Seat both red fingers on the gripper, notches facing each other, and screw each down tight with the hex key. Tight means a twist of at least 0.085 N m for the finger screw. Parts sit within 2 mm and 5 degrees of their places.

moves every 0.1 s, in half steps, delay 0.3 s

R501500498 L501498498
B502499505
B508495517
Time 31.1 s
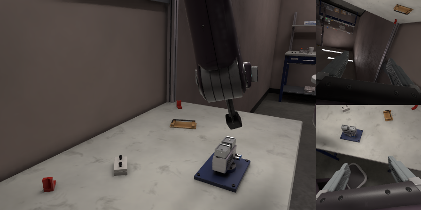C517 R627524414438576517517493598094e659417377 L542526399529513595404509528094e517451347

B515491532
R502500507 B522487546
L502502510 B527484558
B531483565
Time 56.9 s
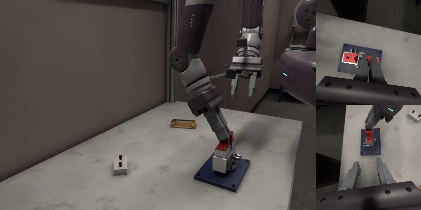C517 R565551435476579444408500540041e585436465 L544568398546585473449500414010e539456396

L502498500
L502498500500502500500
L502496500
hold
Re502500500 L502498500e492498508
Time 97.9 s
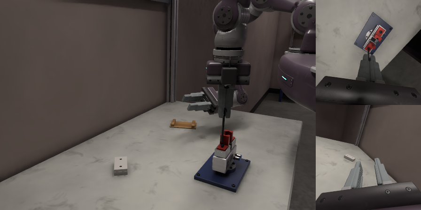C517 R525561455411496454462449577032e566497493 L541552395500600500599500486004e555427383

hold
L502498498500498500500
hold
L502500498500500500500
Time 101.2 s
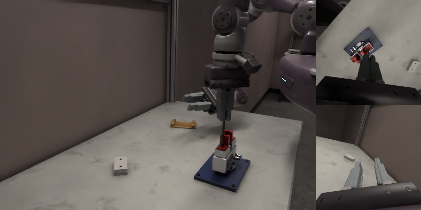C517 R525561455411496454462449577032e566497493 L541554396501600500401501489004e554429384

L500500496502570502500
L500500496502598502500
L500500498500612502500
L500500498500614502500
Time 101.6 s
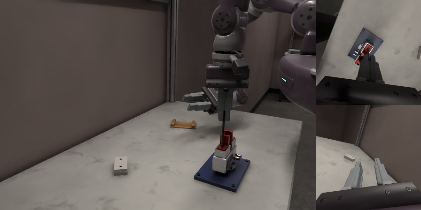C517 R525561455411496454462449577032e566497493 L541554396501600500402501520004e554429384

L500498496502614500500
L498498496502614500500
L498500498502614502500
L500500498502606502500
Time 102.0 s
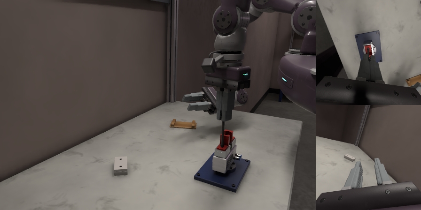C517 R525561455411496454462449577032e566497493 L541554396500600500438500578004e554429384

L498498498502566502500
L498498498500522502500
hold
hold
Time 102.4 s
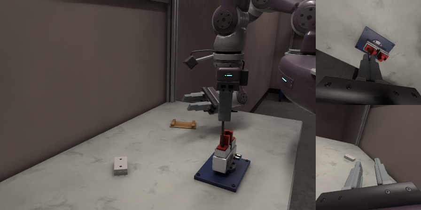C517 R525561455411496454462449577032e566497493 L541554395501600500528500596004e554429384

L500490500
L500484500502492502500
L500488498502452502500
L502494496500408500500
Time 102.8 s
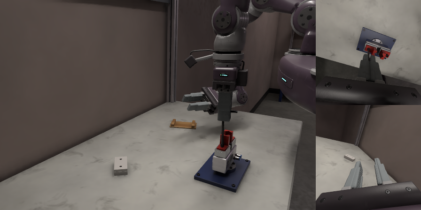C517 R525561455411496454462449577032e566497493 L541554395501600499538500593004e554429384

L502496498498388500500
L502498498498386500500
L502500498498388500500
L502500498500388502500
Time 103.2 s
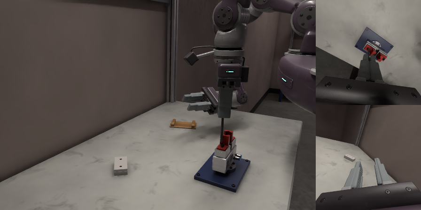C517 R525561455411496454462449577032e566497493 L541552395500600501503499600004e555427382

L502498498500386502500
L502498498500386500500
L502498498498386500500
L502498498498388500500
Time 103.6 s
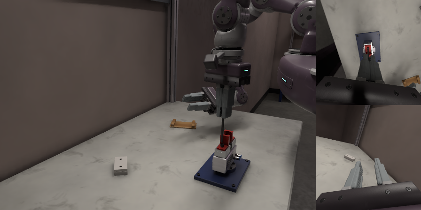C517 R525561455411496454462449577032e566497493 L541552395500600500425500567004e555427383

L500500500500388500500
L500500500500386500500
L502498498500386500500
L502498498500386500500
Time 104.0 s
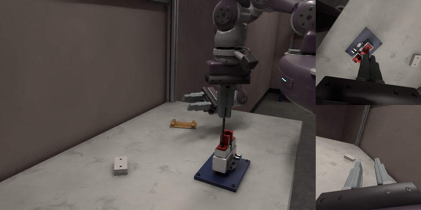C517 R525561455411496454462449577032e566497493 L541552395500600500400500497004e556427383

L502498498500386500500
L502498498500386502500
L502500498500386502500
L502500498500388500500
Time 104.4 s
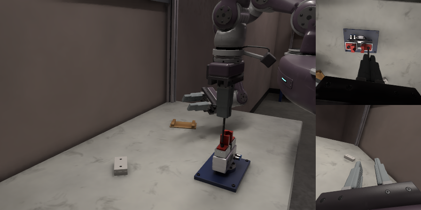C517 R525561455411496454462449577032e566497493 L541552395500600500447500415004e555427383

L502498498500386500500
L502498498500386500500
L502500498500386500500
L502500498498386500500
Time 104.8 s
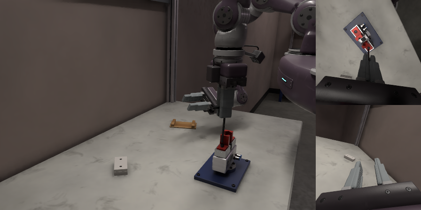C517 R525561455411496454462449577032e566497493 L541552395500600500531500405004e555427383

L500498498498388500500
L500500498500388502500
L502502498500386502500
L502500498500394502500
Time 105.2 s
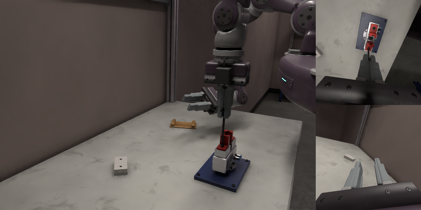C517 R525561455411496454462449577032e566497493 L541552395500600500593500463004e555427383

L502498498500434500500
hold
hold
L502500498500500500500
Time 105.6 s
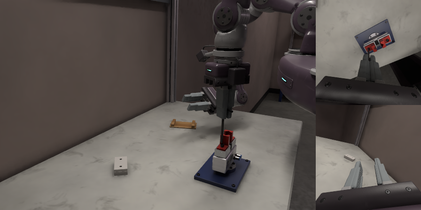C517 R525561455411496454462449577032e566497493 L541552395500600500593500537004e554427383

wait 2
L502500498
L504502498
L504506496
L502510496500506500500
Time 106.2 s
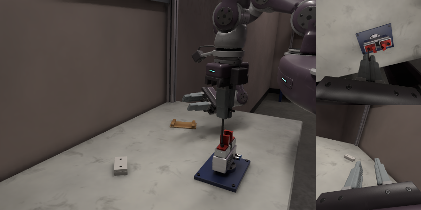C517 R525561455411496454462449577032e566497493 L541552395500600500584500554004e554427383

L500506500500546500500
L500504502500592500500
L498504502502610500500
L500504500504614500500
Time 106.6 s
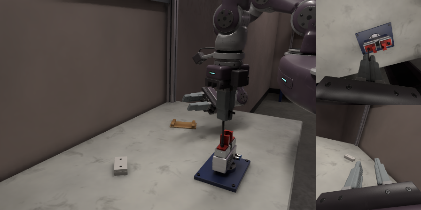C517 R525561455411496454462449577032e566497493 L541553395500600500585500552004e554428384

L500504500504614500500
L500504500502614500500
L500504500502614500500
L500504500502616500500
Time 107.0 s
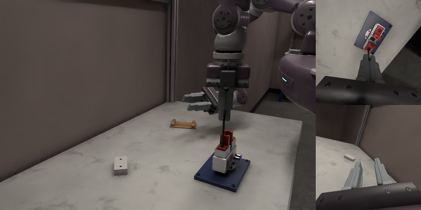C517 R525561455411496454462449577032e566497493 L541553395500600500598500479004e554429384

L500504500502614500500
L500504500502614500500
L500504500502616500500
L500504500502614500500
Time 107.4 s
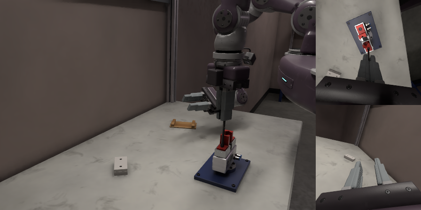C517 R525561455411496454462449577032e566497493 L541553395500600500546500411004e554429384

L500504500502614500500
L500504498502614502500
L500502498502614502500
L500500500502612500500
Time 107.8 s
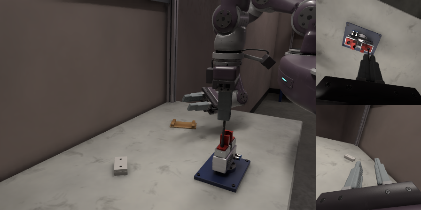C517 R525561455411496454462449577032e566497493 L541554395501600500453500412004e554429384

L500500500502612500500
L500500500502614500500
L500500500502614502500
L500500500502614502500
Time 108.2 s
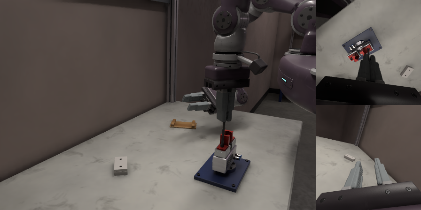C517 R525561455411496454462449577032e566497493 L541554395501600500402501479004e554429384

L500500500502614500500
L500500498502612500500
L500500498502612500500
L500500498502612502500
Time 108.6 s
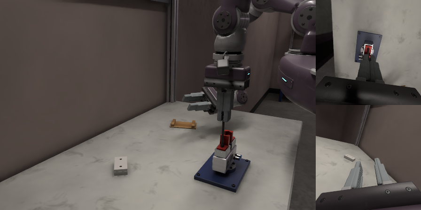C517 R525561455411496454462449577032e566497493 L541554395500600500421501562004e554430384

L500500498502612502500
L500500498502604500500
L498500498502566500500
hold
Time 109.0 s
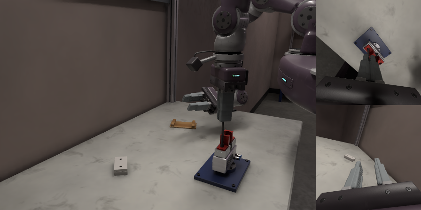C517 R525561455411496454462449577032e566497493 L541554395500600500496500600004e554430384

L500500500
hold
hold
L500492500
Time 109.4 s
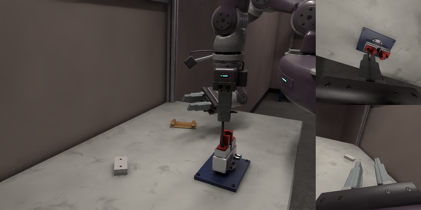C517 R525561455411496454462449577032e566497493 L541554395501600500535500594004e554430384

L500486500502492502500
L500486498500452502500
L502494498500408502500
L502498498500390502500
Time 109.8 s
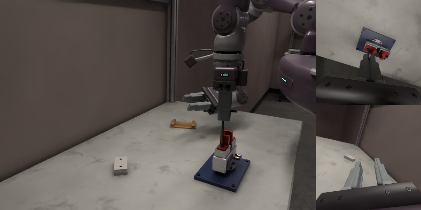C517 R525561455411496454462449577032e566497493 L541553396501600500534500594004e555429383

L502498498498386500500
L502498498498386500500
L502498498500388500500
L502498498500388500500
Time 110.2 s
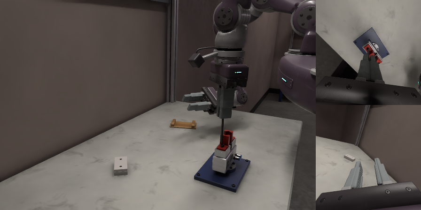C517 R525561455411496454462449577032e566497493 L541552395500600500468500595004e556428382

L502500498500386500500
L500500498500386500500
L500498498498386500500
L502498498498386500500
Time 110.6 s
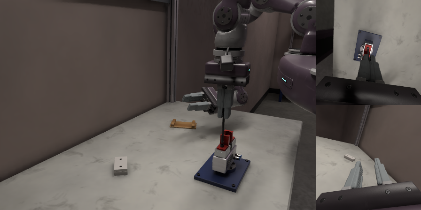C517 R525561455411496454462449577032e566497493 L541552395500600500407500536004e556428382

L502500500500386500500
L502500498500386500500
L502498498500386502500
L502498498500388502500
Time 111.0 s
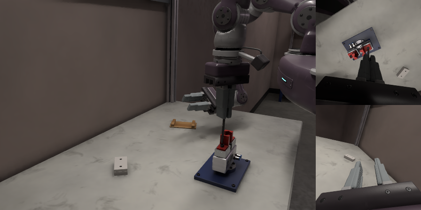C517 R525561455411496454462449577032e566497493 L541552395500600500408500462004e556428382

L502498498500388500500
L502498498500386500500
L502500498500386500500
L502500498500386500500
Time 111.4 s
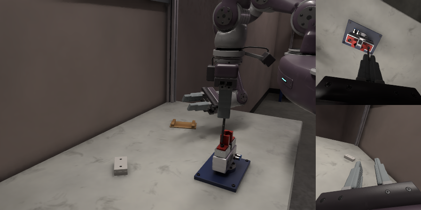C517 R525561455411496454462449577032e566497493 L541552395500600500480500402004e556428382

L502498498500386500500
L502498498500388500500
L502500498498386500500
L502500498498386500500
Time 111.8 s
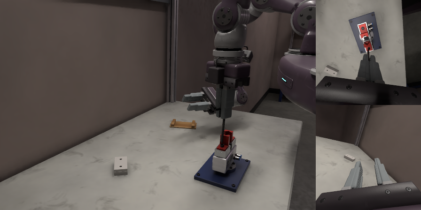C517 R525561455411496454462449577032e566497493 L541552395500600500563500422004e555428383

L500500500500388502500
L500500498500386502500
L502500498500394502500
L502500498500436500500
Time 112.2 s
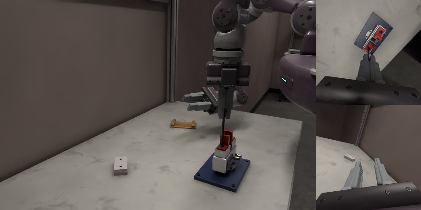C517 R525561455411496454462449577032e566497493 L541552395500600500600500498004e555428383

L502500498500478500500
hold
hold
L504500496500500500500
